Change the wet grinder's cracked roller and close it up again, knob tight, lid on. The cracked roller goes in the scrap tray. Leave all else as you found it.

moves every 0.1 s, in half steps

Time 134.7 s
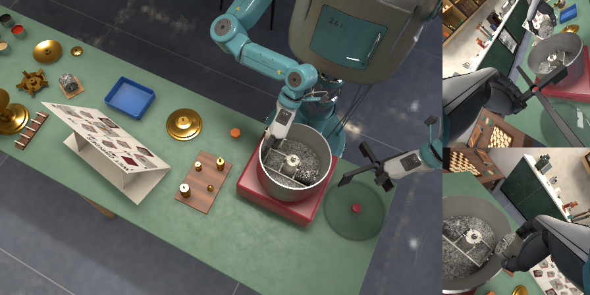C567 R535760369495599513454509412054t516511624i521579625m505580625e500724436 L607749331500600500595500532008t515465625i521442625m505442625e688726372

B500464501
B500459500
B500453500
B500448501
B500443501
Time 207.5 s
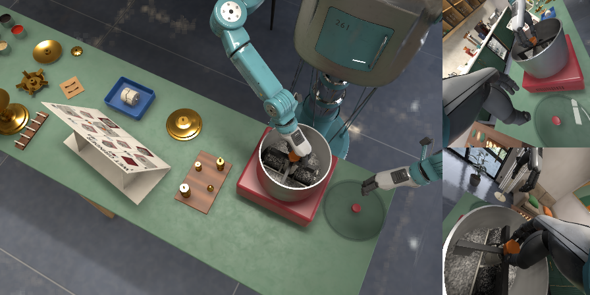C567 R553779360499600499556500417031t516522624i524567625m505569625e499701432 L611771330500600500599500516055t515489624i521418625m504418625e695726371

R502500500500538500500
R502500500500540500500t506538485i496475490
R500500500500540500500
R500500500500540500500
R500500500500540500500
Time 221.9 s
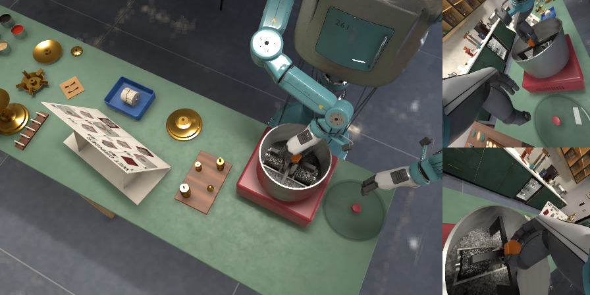C567 R553779359500600500404500473031t515522624i522567625m504569625e527718418 L611771330500600500599500516055t515489624i521418625m504418625e695726371

R502498500500538500500
R502498500500534500500
R502498500500526500500
R502498500500516500500
hold
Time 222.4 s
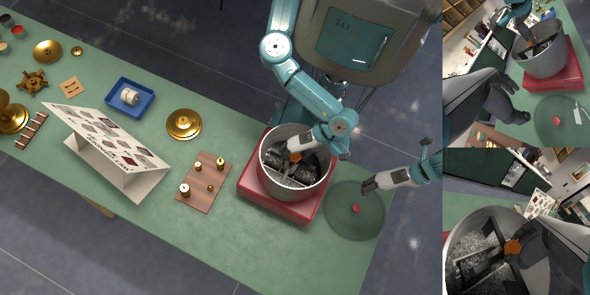C567 R553779359500600500400500496031t515522624i522568625m504569625e534720416 L611771330500600500599500516055t515489624i521418625m504418625e695726371

Rt506536486i498476491
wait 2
Rt503526492i499482495m501491497
Rt500508499i500495499m500497499
Rt499499500i501500500m500501500
Rt499498500i500501500m500501500
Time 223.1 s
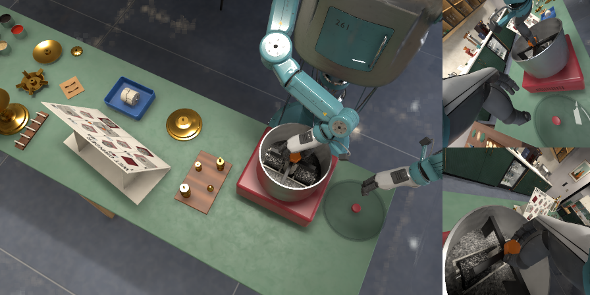C567 R553779359500600500400500496034t516521624i522569626m504570625e534720416 L611771330500600500599500516055t515489624i521418625m504418625e695726371

Rt500498500i500501500m500502500
Rt500498500i500501500m500502500
Rt500495500i500505500m500506500
Rt499491500i500512499m500511500
R500500500
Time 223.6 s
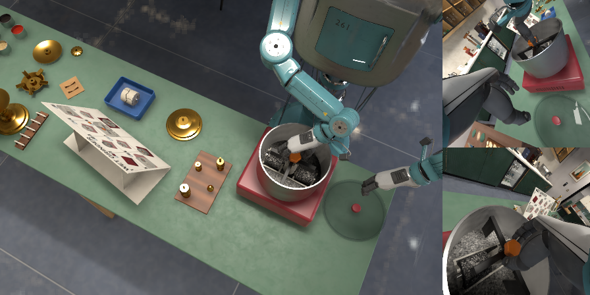C567 R553779359500600500400500496051t516514624i522579625m504579626e534720416 L611771330500600500599500516055t515489624i521418625m504418625e695726371

Ri499506500
Rt500499500
hold
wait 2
R500500500500490500500e490492498
R500500500500478500500
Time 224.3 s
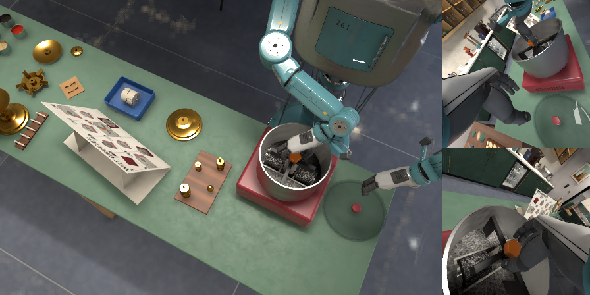C567 R553779359500600500400500491056t515511624i521582626m504583626e533719416 L611771330500600500599500516055t515489624i521418625m504418625e695726371

R498500500502464500500
R498500500500452500500
R500500500500438500500
R502500500500426500500e437480520
R502500500500422500500
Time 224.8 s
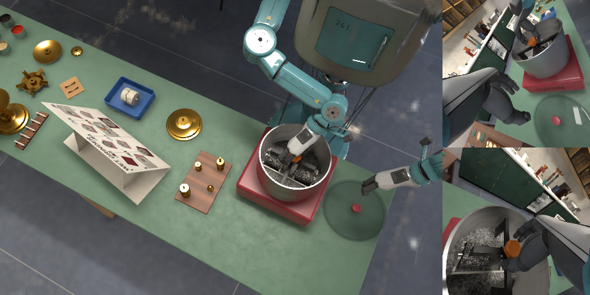C567 R553779359499600500418499442056t515511624i521582626m504583626e522716420 L611771330500600500599500516055t515489624i521418625m504418625e695726371

R500500500500422500500
R500500502500420498500
R502498500500420498500e441474531
R502500502500422498500
R502500502500422500500
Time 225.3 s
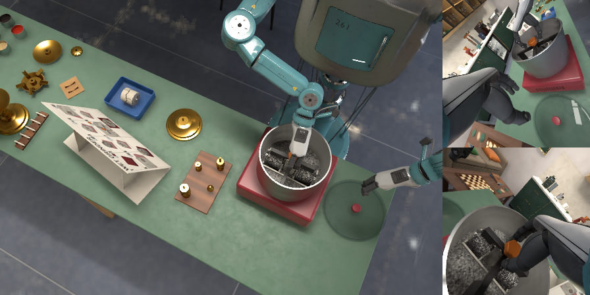C567 R554779359499600500476500403056t515511624i521582626m504583626e506710427 L611771330500600500599500516055t515489624i521418625m504418625e695726371

R500500502500422500500e458472526
R498500500500420498500
R498500500502420498500
R500500502502422498500e495450497
R500500500500432498500
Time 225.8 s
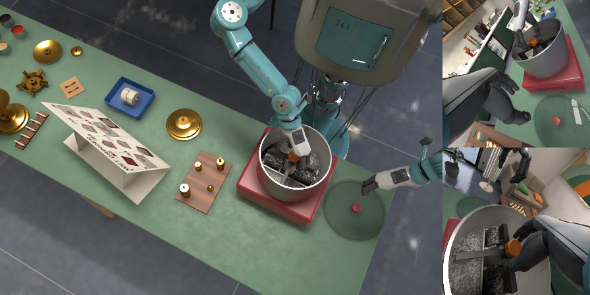C567 R554779360499600500545501411056t515511624i521582626m504583626e500701431 L611771330500600500599500516055t515489624i521418625m504418625e695726371

R498498498498444498500
R498498498500450500500
R498498498500446502500e498548508
R500500502500438500500
R497502504500432498500
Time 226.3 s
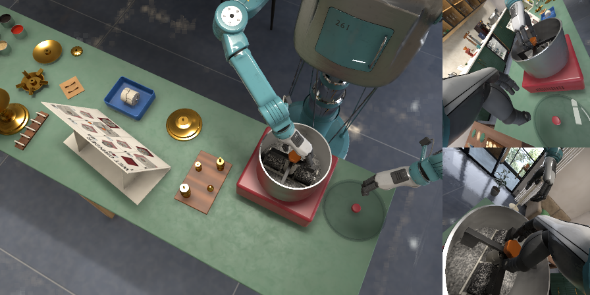C567 R553779360499600500582500443056t515511624i521582626m504583626e501706431 L611771330500600500599500516055t515489624i521418625m504418625e695727371

R500500502500426498500
R500502502500426500500
R500500500498434500500
R500500500498448500500
R500502500500460502500
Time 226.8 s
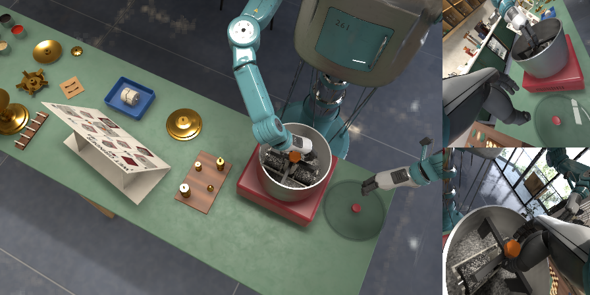C567 R553779360501600499600499496056t515511624i521582626m504583626e511714425 L611771330500600500599500516055t515489624i521418625m504418625e695726370

R498500500500474502500
hold
R500500500
hold
hold
Rt500503500i500498500m500497500
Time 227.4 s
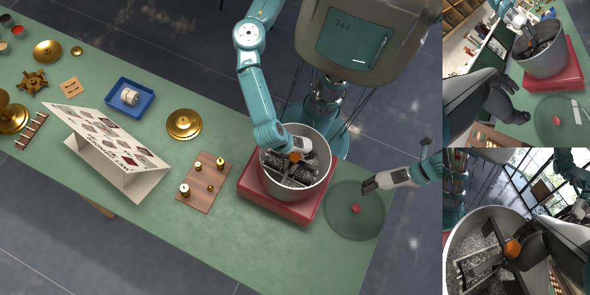C567 R553779360500600499600500504056t515511624i521582626m504583626e515714423 L611771330500600500599500516055t515489624i521418625m504418625e695726370

Rt500506500i500495500m500495500
Rm500495500
Rt500505500i500495500m500494500
Rt500504500i500494500m500494500
Ri500494500m500494500
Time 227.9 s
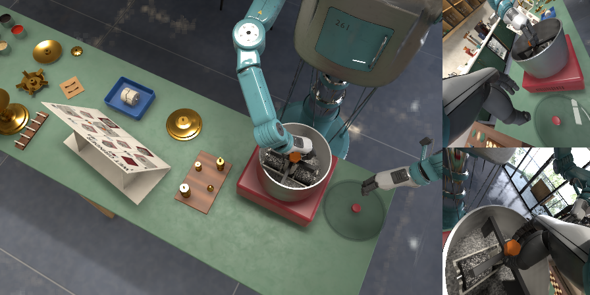C567 R553779360500600499600500503041t516519624i521574626m504574626e515714423 L611771330500600500599500516055t515489624i521418625m504418625e695726371

Rt500503500i500494500m500494500
Rt500504500i501494500m500494500
Ri501494500m500494500
Rt500505499i500496499m500498499
Rt501519495i499488496m501494497
Rt503533489i499480492m501490495
Rt503536487i499477491m501488495
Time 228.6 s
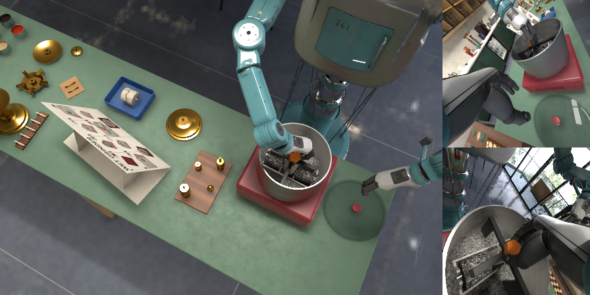C567 R553779360500600499600500503031t516523624i521568625m504569625e515714423 L611771330500600500599500516055t515489624i521418625m504418625e695726371

Rt503536487i499476491m500486495
Ri499476492
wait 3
R500500500500504500500
R500500498500510500500e491492502
R500500498500516500500
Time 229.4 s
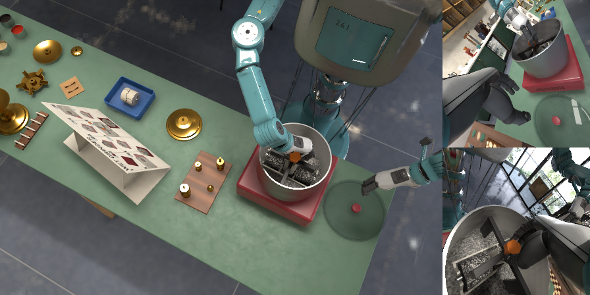C567 R553779360500600499600500499031t516522624i523567625m504569625e514713423 L611771330500600500599500516055t515489624i521418625m504418625e695726371

R498500498500524500500
R498500498500532500500
R498500498500536500500
R498500498500538500500
R498500498500540500500
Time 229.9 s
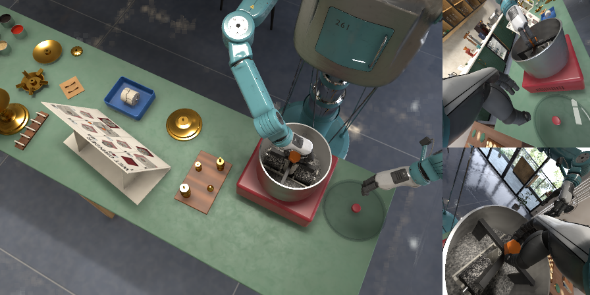C567 R553779360500600500595500470031t516523624i523567625m504569625e507712428 L611771330500600500599500516055t515489624i521418625m504418625e695726371

R498500498500540500500
R498500498498540500500e475478515
R498500498498540500500
R498500498500540500500
R498500498500540500500
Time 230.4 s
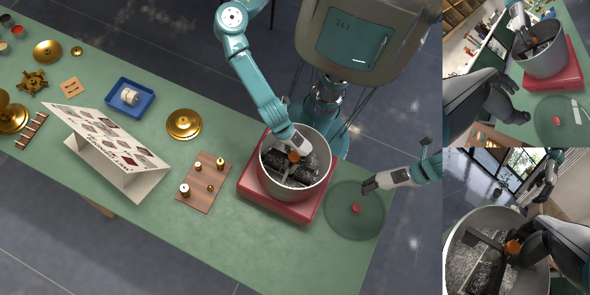C567 R553779360499600500579500439031t516522624i523567625m504569625e501707431 L611771330500600500599500516055t515489624i521418625m504418625e695726371

R498500498500538500500e495462497
R498500498500538500500
R498500500500538500500
R498500500500540500500
R498500500500540500500
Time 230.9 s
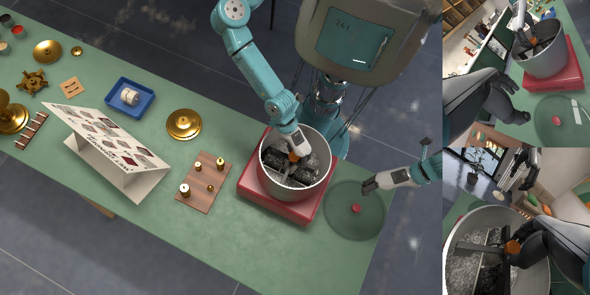C567 R554779360499600500554500416031t516522624i523567625m504569625e501698430 L611771330500600500599500516055t515489624i521418625m504418625e695726371

R498500500500540500500t505536486
R498500500500540500500
R500500500500540500500e499520504
R500502500500540500500
R500500500500538500500
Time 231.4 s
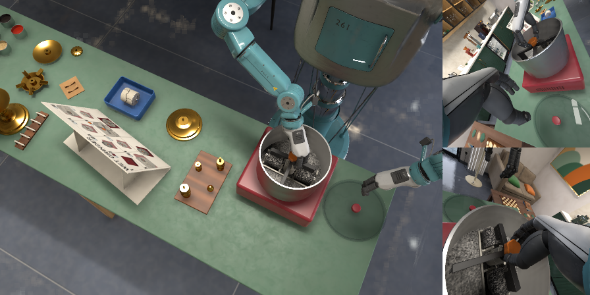C567 R553779360499600500521500402031t517523624i523568625m504569625e500702431 L611771330500600500599500516055t515489624i521418625m504418625e695726371

R500500500500538500500
R500500498500540500500
R500500500500540500500
R500500500500538500500
R500500500500538500500e519508485
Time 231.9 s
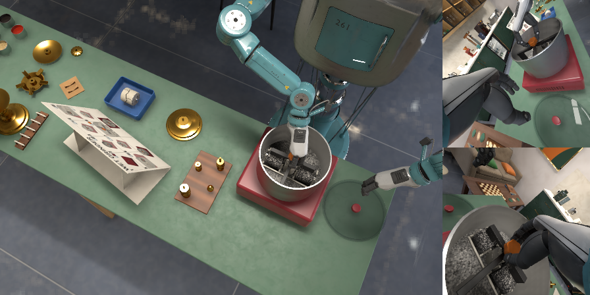C567 R553779359500600500486500401031t517523624i523568625m504569625e503707429 L611771330500600500599500516055t515489624i521418625m504418625e695726371

R500500500500538500500
R500500498500538500500
R500500500500540500500
R500500500500540502500
R500500500500538502500i497475490m501487495
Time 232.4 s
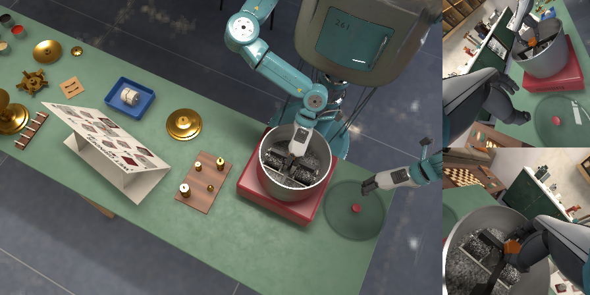C567 R553779359499600500453500412031t517523624i522568625m504569625e509710425 L611771330500600500599500516055t515489624i521418625m504418625e695726371

R500500500500538500500e528506483
R500500500500538500500
R500500500500538500500t503536486i500476491
R500500500500538500500
R498500500500538500500
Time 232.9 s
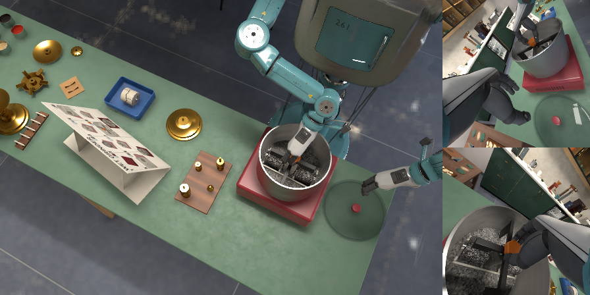C567 R553779359500600500426500433031t517523624i520568625m504568625e516713422 L611771330500600500599500516055t515489624i521418625m504418625e695726371

R498500500500540500500
R500498500500540500500
R500498500500538500500
R500500500500538502500e533504486
R500500500500538502500t501536486
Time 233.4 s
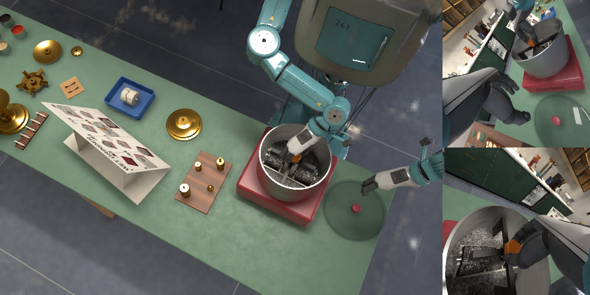C567 R553779359499600500407500462031t517523624i520568625m504568625e524716418 L611771330500600500599500516055t515489624i521418625m504418625e695726371

R500498500502538500500
R498498500502538500500
R500498502500538500500
R500498502500532500500
R500498502500522500500
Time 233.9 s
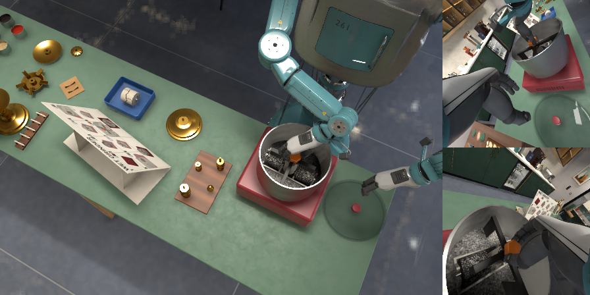C567 R553779359500600501400500493031t516523624i520568625m504569625e533718416 L611771329500600500599500516055t515489624i521418625m504418625e695726370

R500498502500512502500
hold
R500498502500500500500
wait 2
Rt501519495i500487497m501493498
Rt499500500i500499500m500499500
Rt500499500i500501500m500501500
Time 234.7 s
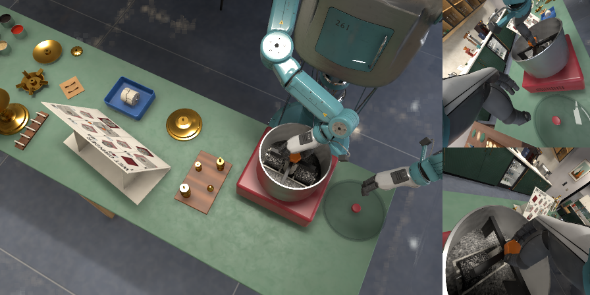C567 R553779359500600501400500497033t516522624i520569626m504569625e534718416 L611771330500600500599500516055t515489624i521418625m504418625e695726370

Rt500499500i499501500m500502500
Rt500499500i499502500m500502500
Rt500498500i500502500m500503500
Rt499493500i500508500m500508500
Rt499490500i501512500m500511500
Rt499493500i501509500
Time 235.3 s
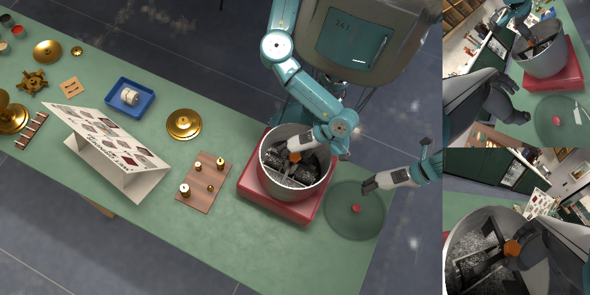C567 R553779359500600501400500496053t515513624i520580626m504580626e534718416 L611771330500600500599500516055t515489624i521418625m504418625e695726371

hold
hold
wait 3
R500500500500490500500
R500500500500478500500
R502502500500462500500e468490506
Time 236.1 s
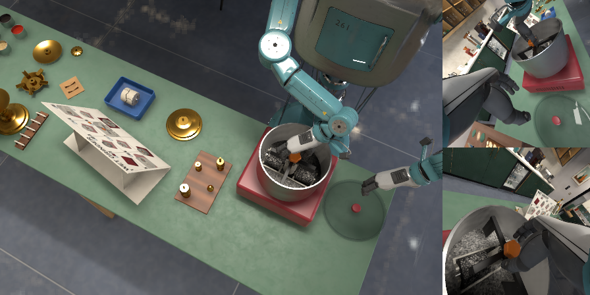C567 R553779359500600501401500489057t515511624i521582626m504583626e532718416 L611771330500600500599500516055t515489624i521418625m504418625e695726371

R502502498500450500500
R502500500500438500500
R500498500500428500500
R502500500500422498500e434476524
R502502500500420498500
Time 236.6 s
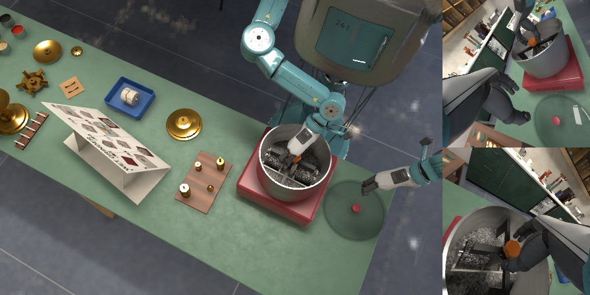C567 R553779359499600500423500437057t515511624i521582626m504583626e518714420 L611771330500600500599500516055t515489624i521418625m504418625e695726371

R502500500500420500500
R502500502500422500500e441476531
R500500502500422498500
R500500502500422498500
R500500502500422498500e460470527
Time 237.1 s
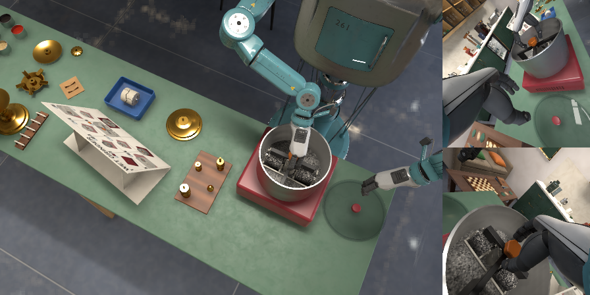C567 R554780359499600500483500401057t515511624i521582626m504583626e504708428 L611771330500600500599500516055t515489624i521418625m504418625e695726371

R500500502500420498500
R500500500500420498500
R500500500502422498500
R498498500500434500500
R498496498498446500500
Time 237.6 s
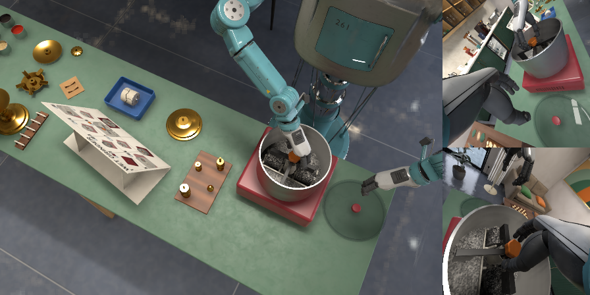C567 R554780360499600500549500413057t515511624i521582626m504583626e501698430 L611771330500600500599500516055t515489624i521418625m504418625e695726371

R498500498500452500500
R499500496500448500500e496550509
R500500500500442498500e497582516
R497500504500434498500
R497500504500428500500
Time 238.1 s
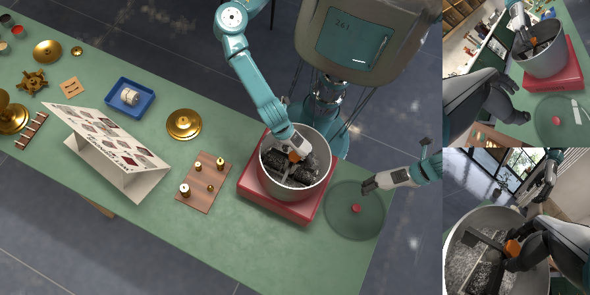C567 R553779360500600500584500446057t515511624i521582626m504583626e502708431 L611771330500600500599500516055t515489624i521418625m504418625e695726371

R500500502500426500500
R500500500500432500500
R500500500498444500500
R500502500500458502500
R500500500500472502500
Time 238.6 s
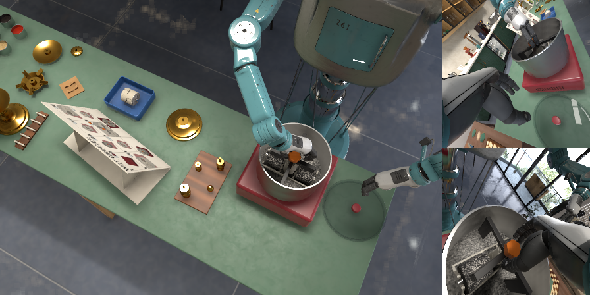C567 R553779360501600499600499497057t515511624i521582626m504583626e513714424 L611771330500600500599500516055t515489624i521418625m504418625e695726371

R500500500500486502500
hold
hold
R500500498500500500500
R500500498
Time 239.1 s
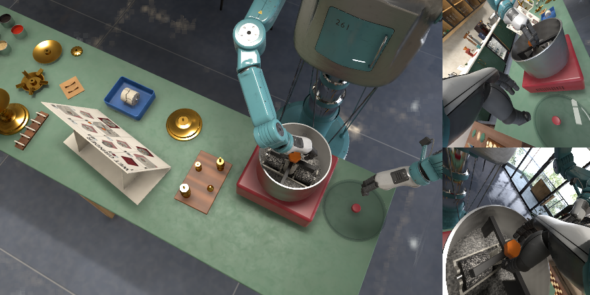C567 R553779360500600499600500504057t515511624i521582626m504583626e515714422 L611771330500600500599500516055t515489624i521418625m504418625e695726371

hold
Rt500502500m500498500
Rt500506500i500496500m500494500
Rt500506500
Rt500505500i500495500m500494500
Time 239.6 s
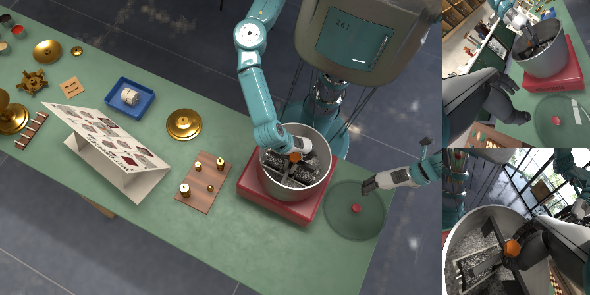C567 R553779360500600499600500504048t515516624i521579626m504577626e515714422 L611771330500600500599500516055t515489624i521418625m504418625e695726371

Rt500504500i500495500m500494500
Rt500504500i500494500m500494500
Rt500504500i500494500m500494500
Rt500504500i500493500m500494500
Rt500501500i500493500m500494500
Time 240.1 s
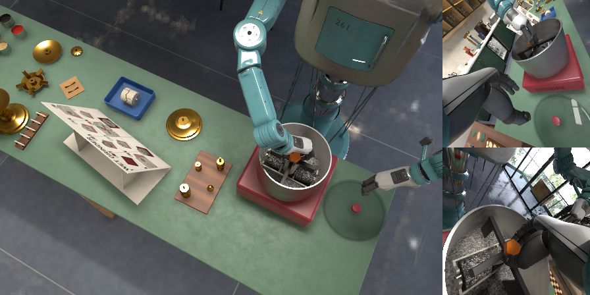C567 R553779360500600499600500504036t515520625i521570626m504570626e515714422 L611771330500600500599500516055t515489624i521418625m504418625e695726371

Rt500499500i500496500m500499500
Rt501511498i500493498m501496498
Rt502526493i500485495m501492496
Rt503538487i499477492m501487495
Rt503537486i499477491m500487495
Rt503537486i499475491m500486495
hold
Rt503536487i499476491
Rt503534488i498477492
Rt503536486i498476491
R500500500500506500500t502533489i499478493m501487496
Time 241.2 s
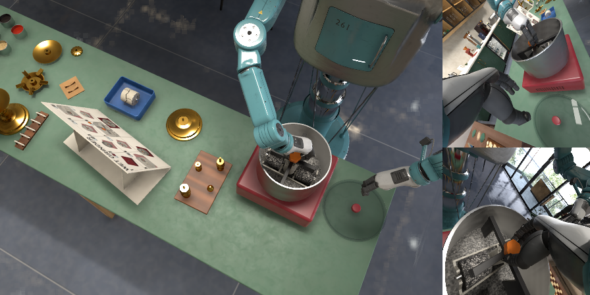C567 R553779360500600499600500504031t516522624i521568625m504568625e515714422 L611771330500600500599500516055t515489624i521418625m504418625e695726371

R500500500500512500500t502532489i499479493
R500498500500520500500
R500498500500526500500e471490515
R500500500500532500500
R500500498500536500500
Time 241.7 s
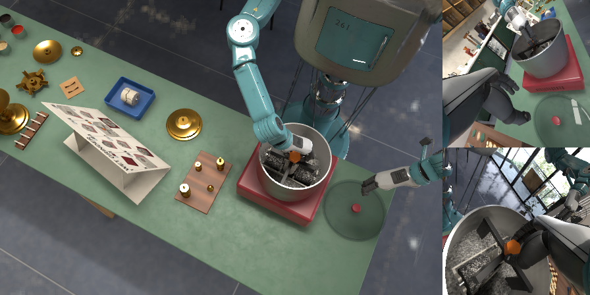C567 R553779360500600499599500485032t515522624i521568625m504569626e509713426 L611771330500600500599500516055t515489624i521418625m504418625e695726371

R500500498500538500500t504533488i499478492m500486495
R500500498500540500500
R500500498500540500500
R500500500500538500500
R498500500500538500500e482474509
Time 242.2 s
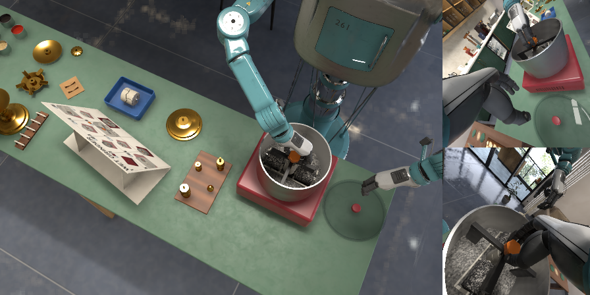C567 R553779360500600499588500452031t515522624i521568625m503568626e502710431 L611771330500600500599500516055t515489624i521418625m504418625e695726371

R498500498500538500500
R498500498500540500500t503535488i499477492
R498500498500540500500t503537486i499476491m501486494
R500500498500540500500
R500500498500538500500
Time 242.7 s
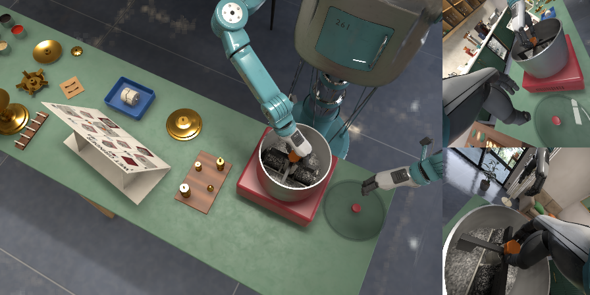C567 R553779360499600499566500425031t516522624i521568625m504568625e500702431 L611771330500600500599500516055t515489624i521418625m504418625e695726371

R500500500500538500500e504474493
R500500500500540498500
R500500498500540498500
R500500498500540500500
R500500498500540500500
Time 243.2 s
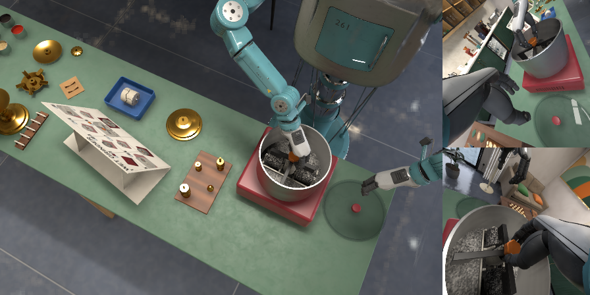C567 R554779360499600500537500407031t515522624i521568625m504568625e500701431 L611771330500600500599500516055t515489624i521418625m504418625e695726371

R500500500500540500500
R500500500500540500500e507516497
R500500500500538500500
R500498500500538500500
R500498500500540500500
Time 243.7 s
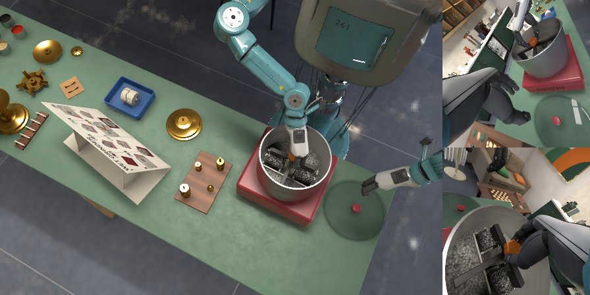C567 R554779359499600500503500400031t515522624i521568625m504568625e502706430 L611771330500600500599500516055t515489624i521418625m504418625e695726371

R500498500500540500500
R500498500500538500500
R500498500500538500500e519508485
R500500500500538500500
R500500500500538500500
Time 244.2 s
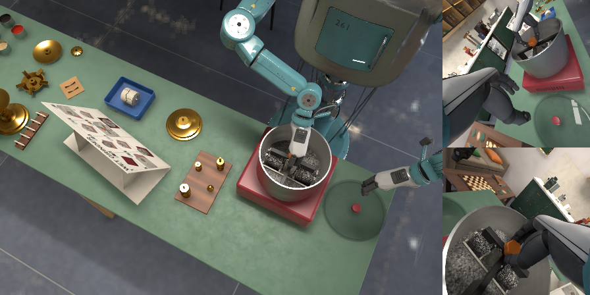C567 R553780359500600500468500405031t515522624i521568625m504568625e506710427 L611771330500600500599500516055t515489624i521418625m504418625e695726370

R500498500500538502500
R500498500500540502500
R500500502500540500500e528506483
R500500502500538500500
R500500502500538500500
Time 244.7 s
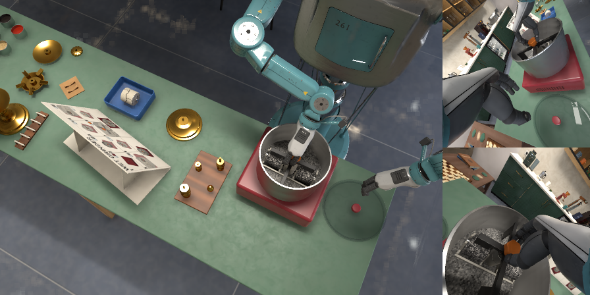C567 R553780359500600500438500422031t515522624i521568625m504568625e513713423 L611771330500600500599500516055t515489624i521418625m504418625e695726370

R500498500500538500500
R500498500500538500500
R500498500500538500500
R500498500500540500500
R500498502500540500500
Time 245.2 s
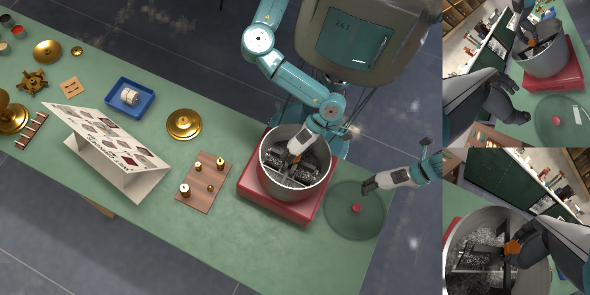C567 R553780359500600500415500448031t515522624i521568625m504568625e521716420 L611771330500600500599500516055t515489624i521418625m504418625e695726370

R500498502500538500500
R502498500502538500500e535502487
R502498500502538500500
R502498500500538502500
R502498502500536502500
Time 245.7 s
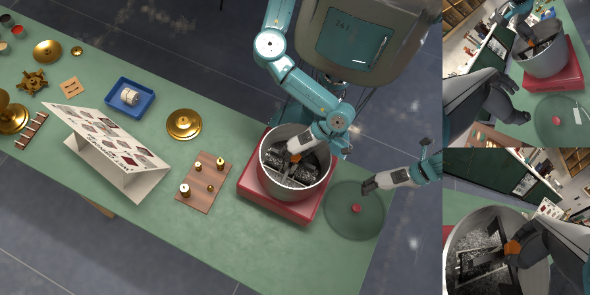C567 R553780359500600501402500480031t515522624i521568625m504568625e530718417 L611771330500600500599500516055t515489624i521418625m504418625e695726370

R502498502500530500500
R502498502500520500500
R502498502500510500500
hold
hold
